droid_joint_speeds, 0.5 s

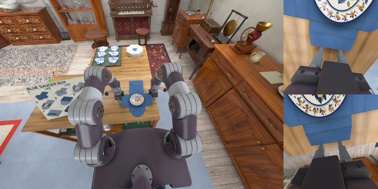R joints -6 43 31 81 -1 26 -83, 478 -149 34, 0 -1 -100, 100 0 0, 47. L joints -4 42 32 81 -1 26 -85, 476 159 34, 0 1 -100, -100 0 0, 47. Torso joints 755. Base. Camera 13 -5 799, 55 -4 -83, -8 -100 0

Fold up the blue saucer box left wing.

[-0.05, -0.09, -0.02, 0.05, 0.00, 0.06, 0.05, 0.50, -0.05, -0.08, -0.02, 0.04, 0.00, 0.07, 0.05, 0.50, 0.000, 0.000, 0.000, 0.000]
